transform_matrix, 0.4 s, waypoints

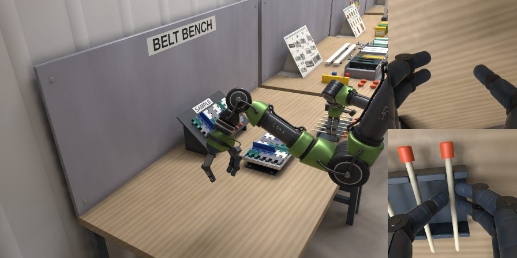R 383 -392 857, 0 0 -100, 0 100 0, 8, tips 0 -12 146, 12 12 147, -12 12 147. L 528 338 1021, 0 0 -100, 43 90 0, 50, tips 0 34 146, 12 -33 147, -12 -33 147. Base. Camera 36 1111 1641, 54 -71 -45, -82 -57 -8
right matrix: -1.000 0.004 0.001 0.383 0.004 1.000 0.000 -0.392 -0.001 0.000 -1.000 0.857; gripper: 0.008; thumb: 0.000 -0.012 0.146; index: 0.012 0.012 0.147; middle: -0.012 0.012 0.147
left matrix: -0.904 0.427 0.004 0.528 0.427 0.904 -0.004 0.338 -0.005 -0.002 -1.000 1.021; gripper: 0.050; thumb: 0.000 0.034 0.146; index: 0.012 -0.033 0.147; middle: -0.012 -0.033 0.147
base: 0.000 0.000 0.000

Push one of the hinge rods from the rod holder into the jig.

right matrix: -1.000 0.004 0.002 0.382 0.004 1.000 0.000 -0.392 -0.002 0.000 -1.000 0.855; gripper: 0.000; thumb: 0.000 -0.004 0.143; index: 0.012 0.006 0.145; middle: -0.012 0.006 0.145
left matrix: -0.904 0.427 0.004 0.528 0.427 0.904 -0.004 0.338 -0.006 -0.002 -1.000 1.022
